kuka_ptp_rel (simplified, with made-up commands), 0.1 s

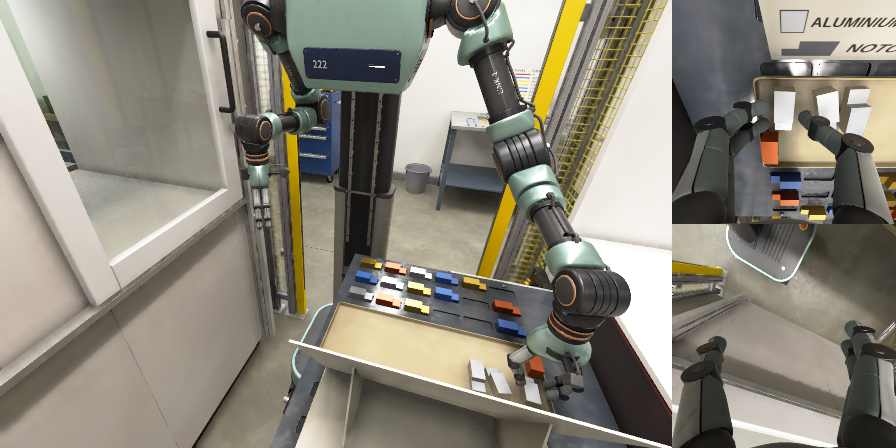R joints -40 -8 137 -6 -96 -37, 207 -222 193, 0 0 -100, 85 52 0, 126, tips 0 -75 146, 12 74 147, -12 74 147. L joints 9 29 61 30 -74 75, 425 485 65, -1 0 -100, -2 -100 0, 31, tips 0 25 145, 12 -24 147, -12 -24 146. Torso joints 923. Base. Camera 888 231 620, -82 -27 -51, -33 94 2

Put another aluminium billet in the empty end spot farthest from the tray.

R: PTP_REL {A1 0.01, A2 0.05, A3 -0.01, A4 0.04, A5 0.00, A6 0.03}
L: PTP_REL {A1 0.48, A2 -0.54, A3 -1.54, A4 -0.43, A5 1.01, A6 -0.51}
L: GRIP(31.5)
